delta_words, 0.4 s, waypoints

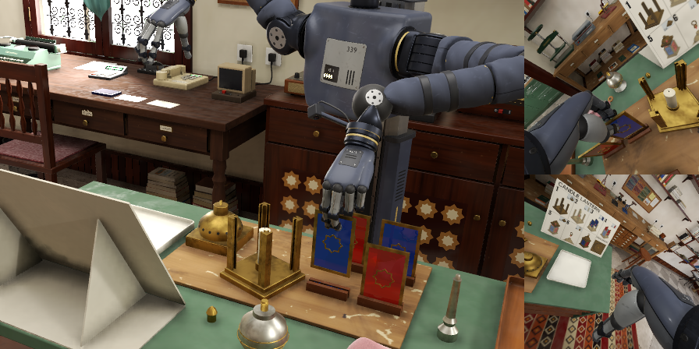R -209 279 1436, 0 100 0, -69 0 -72, 96, tips 15 -12 123, 21 106 124, 4 106 125, -13 107 122, -28 104 102. L 151 472 979, 0 100 0, 45 0 89, 0, tips 15 -41 124, 24 -55 125, 6 -55 125, -10 -40 61, -21 -40 55. Base. Camera 1433, 2 37 93, 100 -4 0

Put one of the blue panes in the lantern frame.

R right 0 L left 18 up 93 away 4 tipnear 1 cw 6 tipleft 1t502477490i498511495m499511494r500500496l500500497 B500500500
